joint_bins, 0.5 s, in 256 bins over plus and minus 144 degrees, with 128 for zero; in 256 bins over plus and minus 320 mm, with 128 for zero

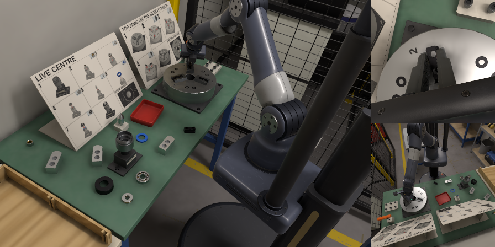R joints 15 54 72 -26 32 47, 650 -213 107, 34 -33 -88, -69 -73 0, 14. Torso joints 529. Base. Camera -177 749 863, 47 -57 -67, -70 -71 11

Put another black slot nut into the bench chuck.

128 127 129 127 128 129 22 128 128 128 128
